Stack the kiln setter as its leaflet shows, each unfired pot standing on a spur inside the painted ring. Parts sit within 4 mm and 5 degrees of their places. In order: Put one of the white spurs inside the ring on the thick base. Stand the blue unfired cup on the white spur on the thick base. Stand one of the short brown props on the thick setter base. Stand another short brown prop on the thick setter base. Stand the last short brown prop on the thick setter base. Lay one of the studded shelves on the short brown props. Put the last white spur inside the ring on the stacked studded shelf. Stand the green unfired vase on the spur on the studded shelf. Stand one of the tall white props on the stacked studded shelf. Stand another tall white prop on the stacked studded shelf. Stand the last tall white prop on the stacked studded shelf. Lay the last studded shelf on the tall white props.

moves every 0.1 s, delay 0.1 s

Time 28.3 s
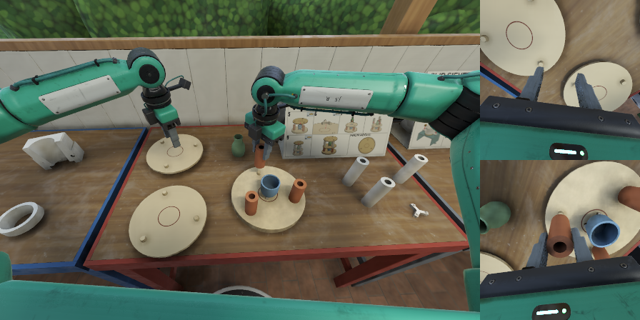C546 R515599347500600500565500424035e603539317 L445592353500600500564500423050e368549303

hold
hold
R502499498 L502499498
R504499498 L503499498
hold
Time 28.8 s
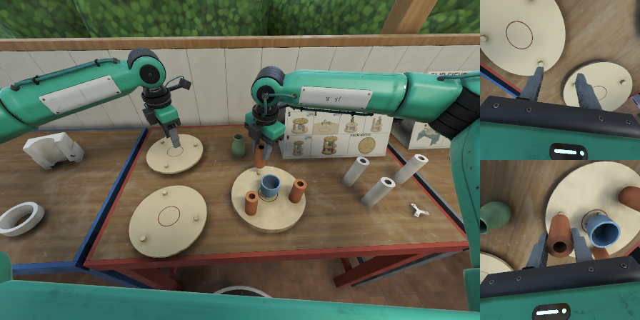C546 R515599347500600500565500424035e604539317 L446592353500600500564500423050e368549303

hold
L501499499
hold
R500501499
R500507499
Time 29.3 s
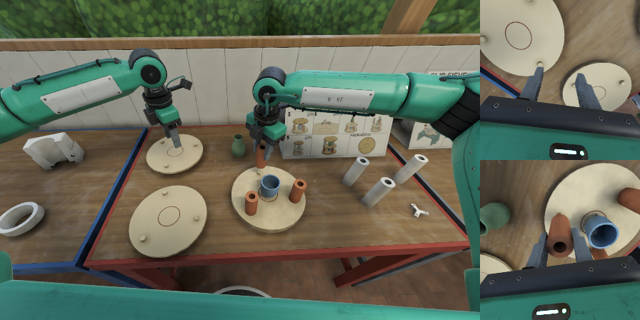C546 R516599347500600500565500424035e604539317 L446592353500600500564500423050e368549303

R500513499
R500518500
R500519500
R501515499
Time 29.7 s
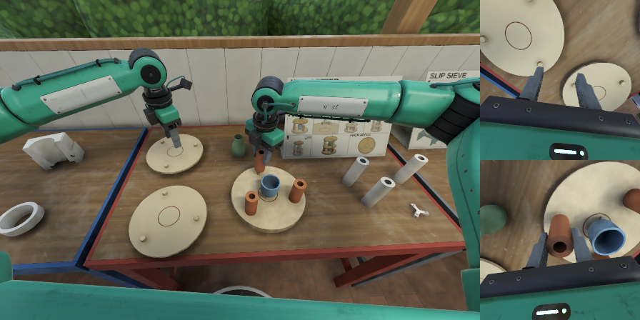C546 R516606347500600500565500424035e604542317 L446592353500600500564500423050e368549303

R501510499
R501507499
R501505498
hold
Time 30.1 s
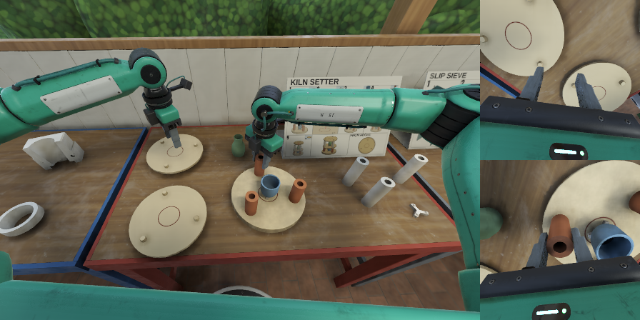C546 R516611347500600500565500424035e604545318 L446592353500600500564500423050e368549303

R500499499
hold
hold
R501499499
R501499499500500500515
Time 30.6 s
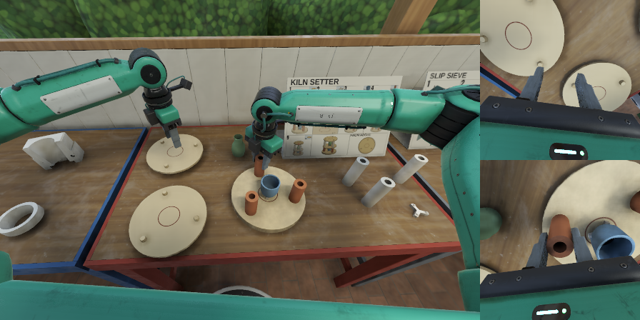C546 R516611347500600500565500424035e604546318 L446592353500600500564500423050e368549303

hold
hold
hold
hold
R501492499 L499501494500504500500
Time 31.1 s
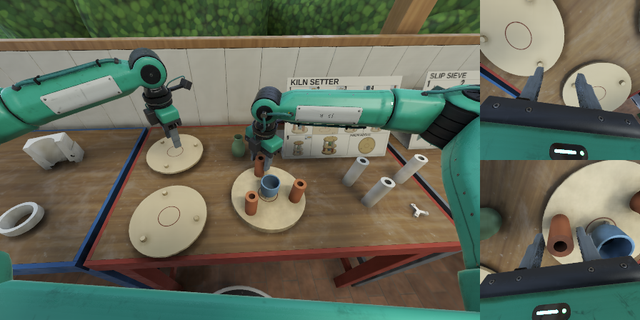C546 R516611347500600500565500424050e604545318 L446592353500600500564500423050e368549303

R500482498e499489499 L497505486501511499478
R499476496500499500500 L494511478501519499500
R496475494500497500500 L492515473501526499500
R487483487501490500500 L491517471501531498500
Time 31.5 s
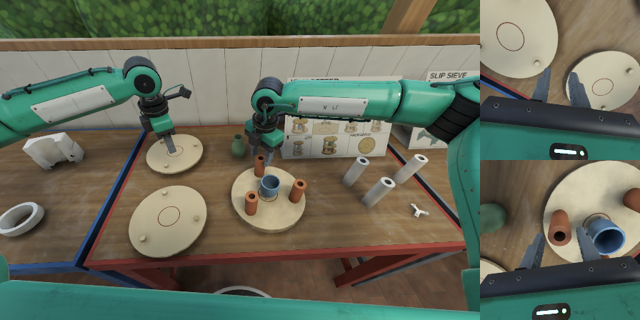C546 R515602346500600500567500425050e603540317 L444596345501600501542501409028e363552298

R476494478501481499478 L491518471500532498500
R466503470501473499500 L490520471500532498500e483509479
R462507467501468499500 L491522472500532497500e484507479
R462508466502466499500 L492525474500528498500
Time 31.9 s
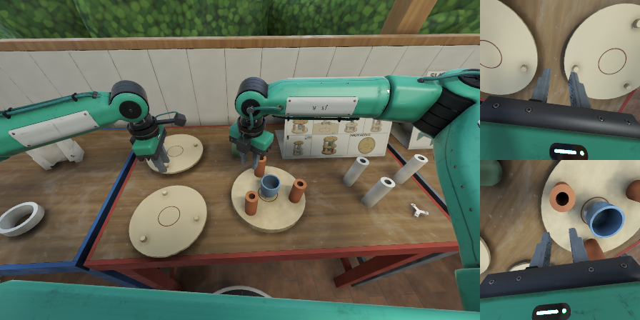C546 R504602336501600501586500448028e597540320 L440604335505600501502501400028e357555291

R464510467502465500500 L493529476500523499500
R466511469501465500500 L495526483499514499500
R466511469501464500500e466506508 L499519491499506500500
R463510468502465501500e463505507 L500510497
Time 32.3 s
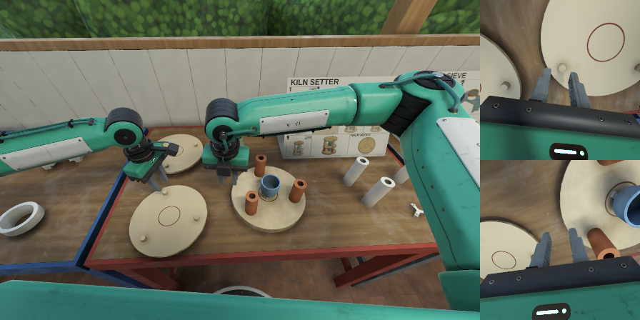C546 R487607321500600504600500505028e579542325 L438616327507600498473500404028e352560283

R461510465502465501500e460507506
R462512467501469501500e458509504
R466514470501473500500 L501499499
R477514479501482501500
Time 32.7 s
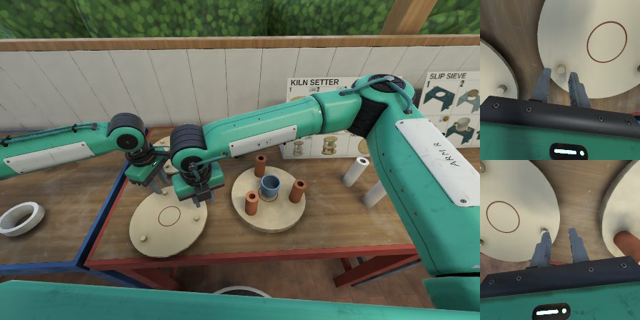C546 R473612309497600505589500545028e566544327 L438618326506600498473500404028e353560284

R488513488500491501500
R497509495500497501500
R500503498
hold
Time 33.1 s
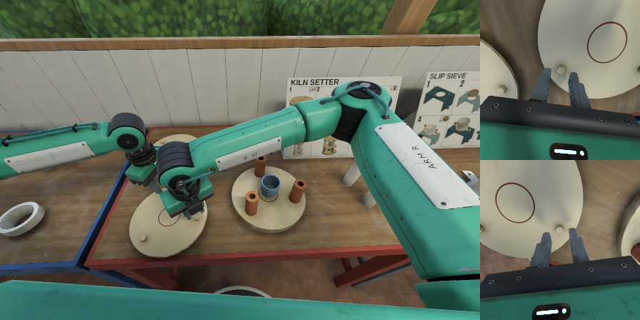C546 R468617305496600506582500557028e558548327 L438618326506600498473500404028e353560284

hold
hold
hold
R501507499 L501506498
R501514498 L500512497
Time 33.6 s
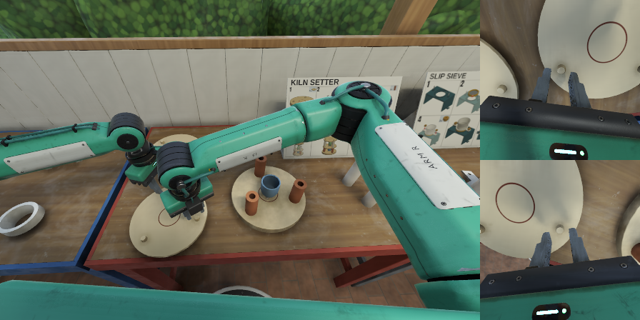C546 R468617305496600506583500556028e558548327 L438618327506600498473500404028e353560284

R501517498 L500514497
R501515499 L500512498
R501511499 L501509498
R501506499 L501505499
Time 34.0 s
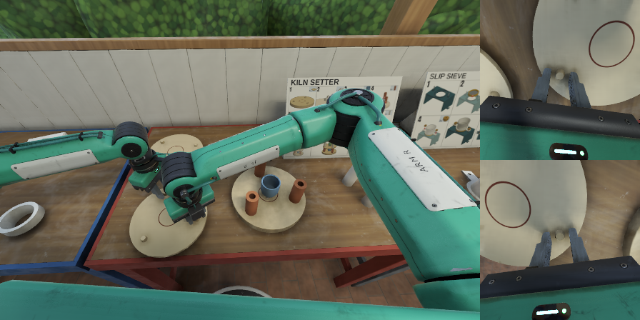C546 R468624304496600506583500556028e558552327 L438624326506600498473500404028e353562283

R501503499 L501502499
hold
L500500499
R501502499500500500472 L500500499500501499471
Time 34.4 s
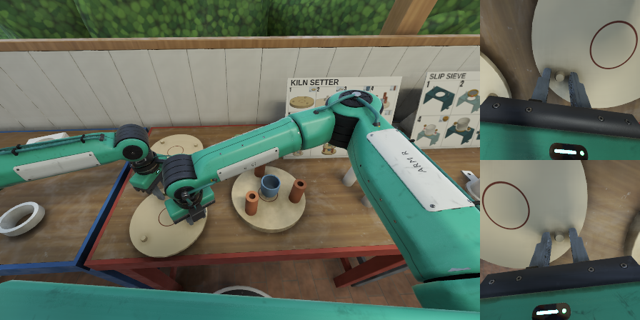C546 R468625305496600506583500556028e557552327 L437625326506600498473500404028e352563283

hold
L501500499500500500500
hold
R501502499 L501500499
R501498499 L501496499
R501493498 L502491499
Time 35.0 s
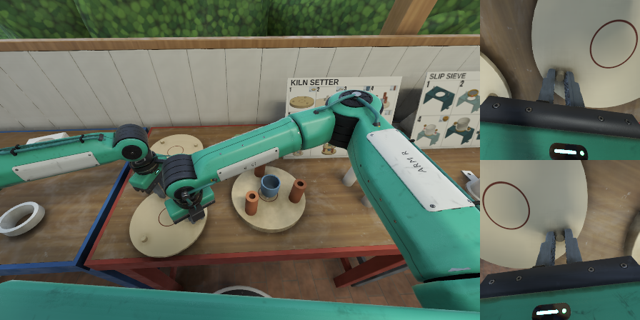C546 R468625305496600506583500556016e557552327 L437625326507600498473500404016e352563283

R501484498 L502481500
R503474498 L504472500
R507466500 L508464501
R513460501499500500500 L514459503500500500500
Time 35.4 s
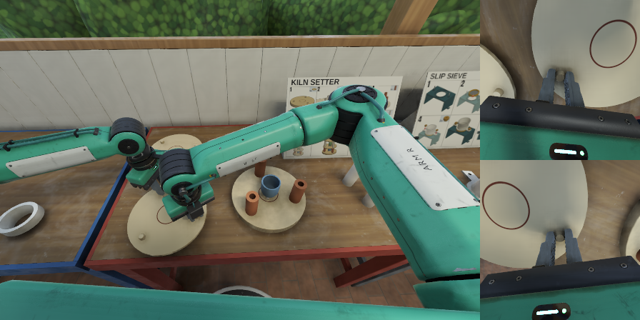C546 R468619304496600506583499556016e558549327 L438619326507600498472500404016e353561283

R521459504 L522458506e514484523
R528460505500501501500 L529460508500501500500
R536466507500502501500 L537465509
R540473507 L541471509500501500500
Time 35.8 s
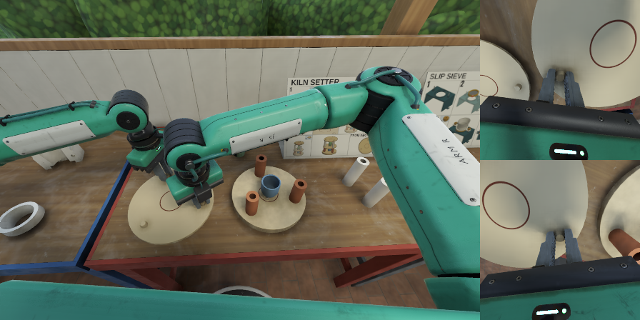C546 R476603307497600506583499555016e568540326 L446603328507600498471500404016e358555292

R543477508500502500500 L544476509500502500500
R545481507500503500500 L546480509500503500500e537488535
R545485507499503500500 L548484509500503500500e542486534
R545488507499503501500 L549486510500503500500
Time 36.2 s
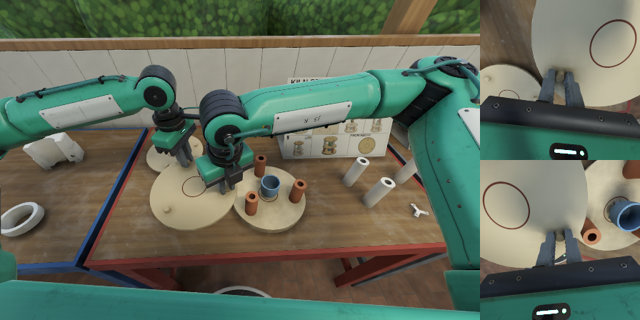C546 R493593310497600506585499553016e586536322 L464593332507600498469500405016e372551307

R546490508500503500500 L550489511500503500500
R546492508500503500500e547501479 L550491511
R546494509500503500500e547502476 L549491511500502500500
R545495509500503501500e545506474 L549492511500502500500
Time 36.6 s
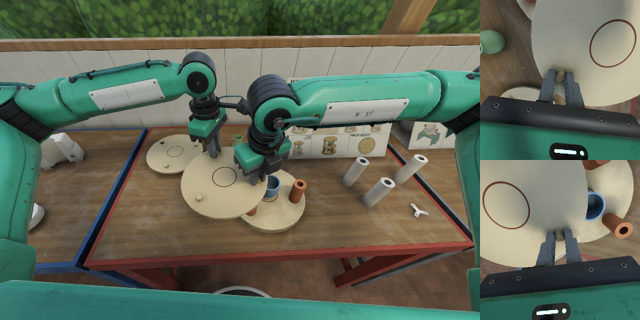C546 R512590314497600506587499550016e607536314 L484589338506600498465500406016e391547320

R544497508500503500500e542508474 L548495510500502499500
R542498508500502500500e536508474 L545497509500502499500
R536501508500502500500e531509476 L540500508
R531503507e527510478 L534504507499501499500
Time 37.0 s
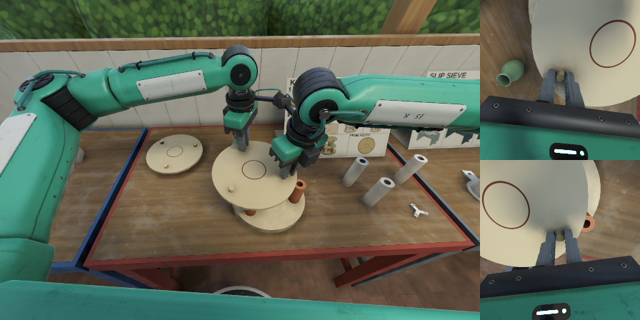C546 R531589318497600506588499547016e624538303 L504588343506600498462501408016e410545327

R522507505e519510484 L524509505
R513511503500501501500e512511490 L514512502
R504511501e505508496 L506511500500500500500
R500508500 L501508499
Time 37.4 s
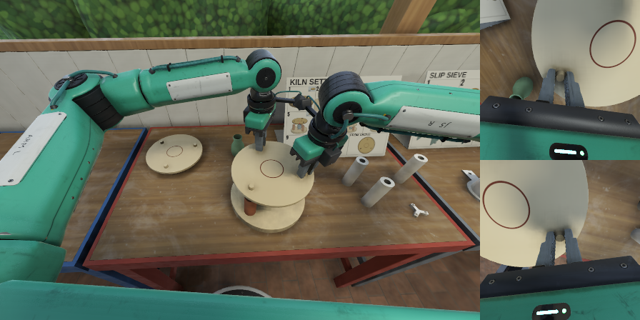C546 R542592321497600506589500545016e633542296 L515592346507600498460500408016e420547330

R498503500
L499499498
hold
hold
R498502501499501501500 L498502499498500501500
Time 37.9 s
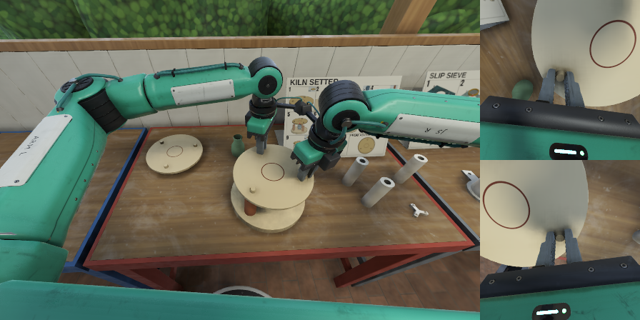C546 R543595321497600506589500545016e634543296 L515594346506600498460501408016e421548330

R497506501497501502500 L498507501496500502500
R498508501 L498509500
R498507500499500501500 L499507499
R499505499 L499505498
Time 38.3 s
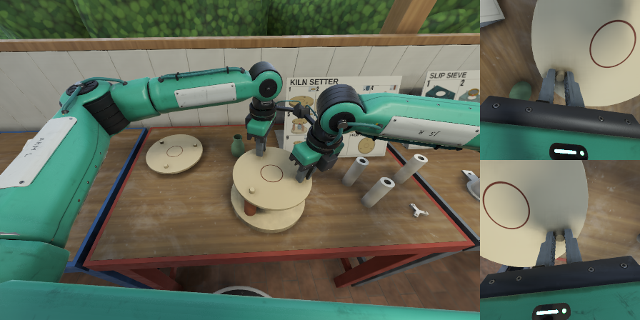C546 R542598322496600503589502545016e634545296 L515598347505600495460497408016e422550331

R499503498 L499503499
R499503499 L499503499
R498502499 L499502499
hold
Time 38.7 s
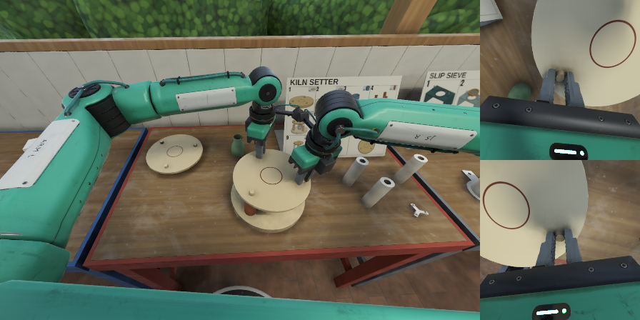C546 R542601322496600503590502544016e634547296 L515600347505600495460497408016e422551331

R499499499500500501500
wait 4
L499499499
L498499499
hold
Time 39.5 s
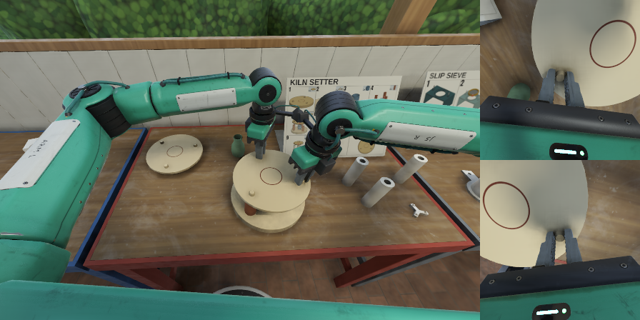C546 R542601322495600503590503544016e634547296 L515601347504600494460497408016e422552331

hold
R499499499500500500515 L498500499500501500515
R499499499500500500512 L498500499500501500512
hold
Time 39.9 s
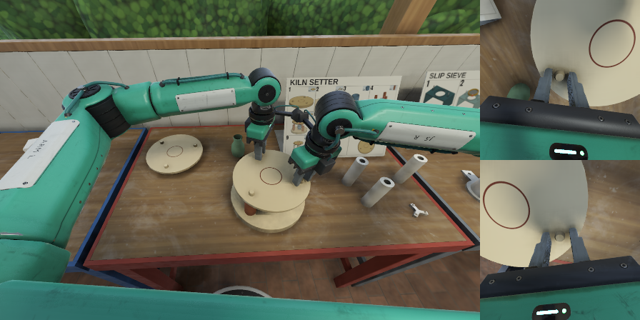C546 R542601322495600503589503545031e634547296 L515601347505600494460497408031e421552331

R499500499 L499500499
R499498499 L499499499
R500491499 L499492499
R503483499500502500500 L499485501
R515482497500508500500 L495484507
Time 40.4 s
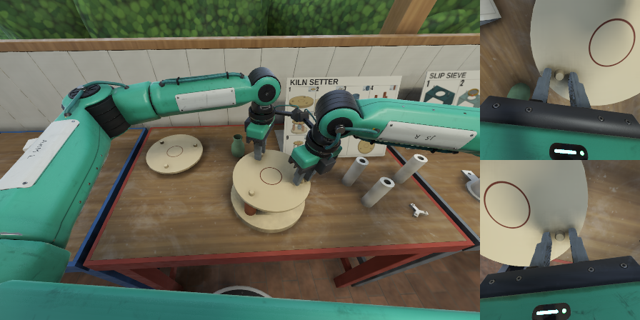C546 R542598322495600503590503544028e635546295 L515599347505600494460496409028e422550331

R530486496500516500496 L489489517501500500526
R545492495500525499500e530499462 L482495531502499501500e494496499
R553497494499533499500e532502454 L477501541503500502500e492496499
R554499493499536499500e530505452 L473505547503500502500e495500500
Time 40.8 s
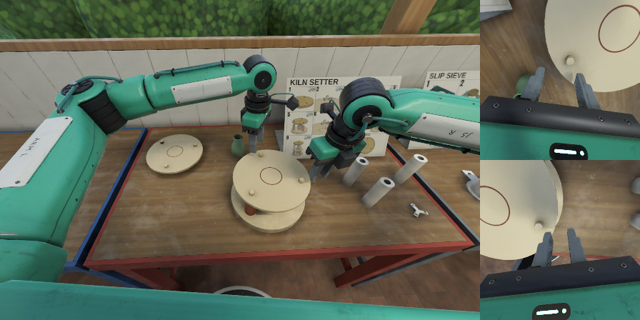C546 R554594321496600504597503523024e643545286 L511595355504600495460497408054e420549331

R552499493499537499500e526507453 L472509548503500502500e497505501
R550499493499537499500e521507456 L475511541503500502500e498505500
R548500494499536500500e517507458 L479513532e498507500
R547501494499536500500 L486513518e499506500
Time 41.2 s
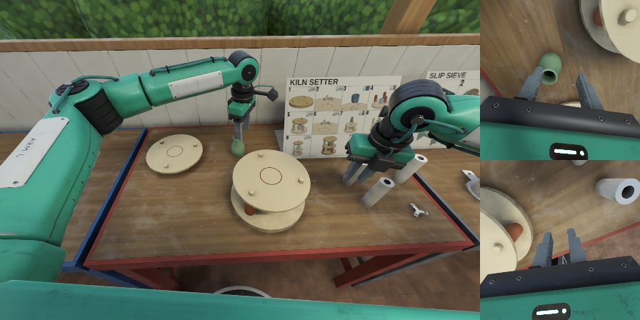C546 R577594319499600504595502470024e655547265 L500599374501600499460499408054e417549330

R547501494499537499500 L493512508e500505500
R547501494499537499500 L497506502e502505501
R547502494499536500500
R548504494499536500500
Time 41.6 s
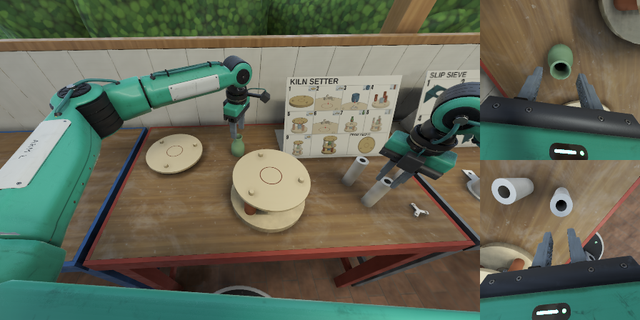C546 R598595317500600502566501425024e660551248 L496604379500600500460500408054e416551330

R550506494499536500500
R550510494500536500500
R550515494500536500500
R551522495500534500500
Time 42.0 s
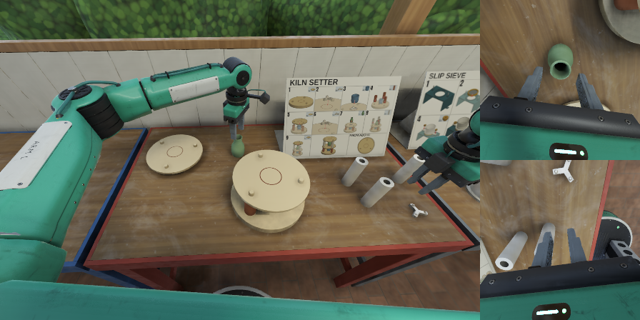C546 R622599315500600501511501401024e662555230 L496604380500600500460500408054e416552330

R548529496500530500500
R538537497500522500500
R526540498500514499500
R513532499500507499500
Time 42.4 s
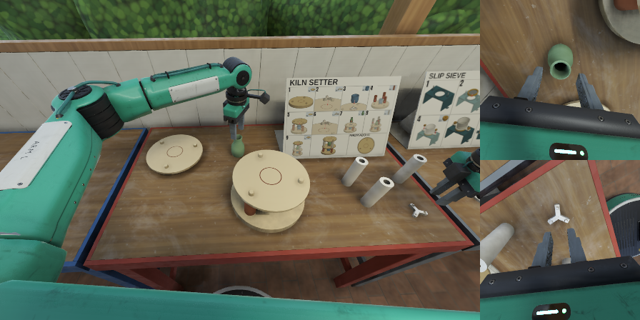C546 R639611314499600500474500403024e662556223 L496604380500600500460500408054e416552330

R503520499
R499509498
hold
hold
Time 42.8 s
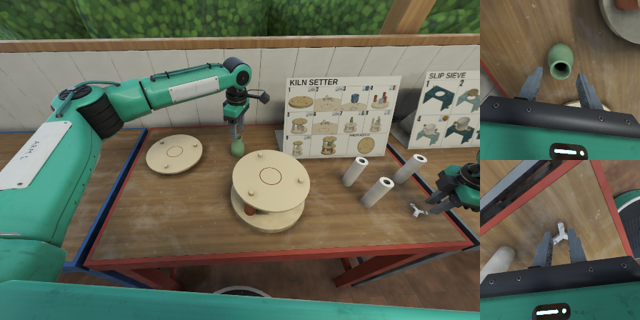C546 R643621314500600500468500405024e662557223 L496604380500600500460500408054e416552330

hold
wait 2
R498498500
R497498500
hold
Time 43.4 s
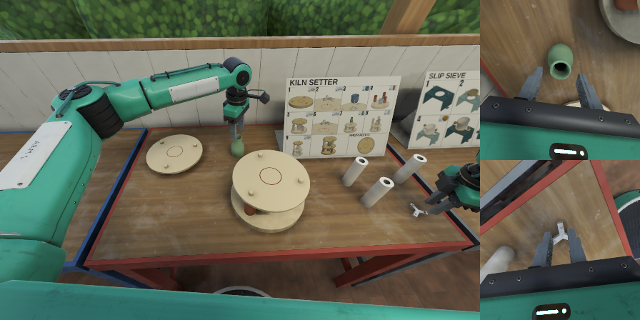C546 R643621314500600500468500405024e662557223 L496604380500600500460500408054e416552330

hold
R500504499
R500511498
R500515498
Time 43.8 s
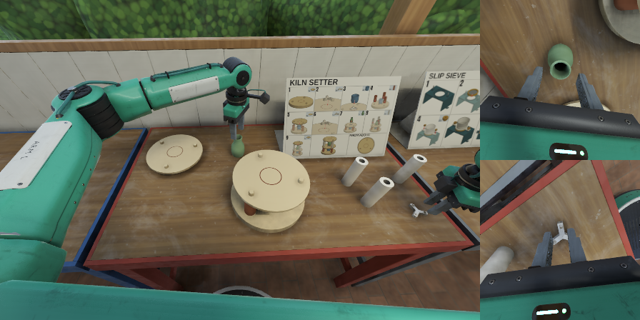C546 R643624314500600500468500405024e662557223 L496604380500600500460500408054e416552330

R499514498
R499511498
R499507499
R499503499
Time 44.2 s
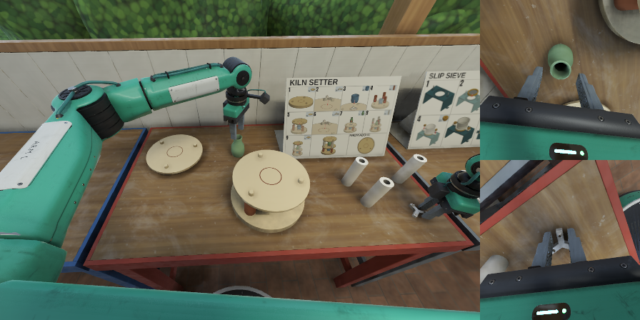C546 R643629313500600500468500405024e662557224 L496604380500600500460500408054e416552330

R499500499500500500476
R499499499
hold
hold
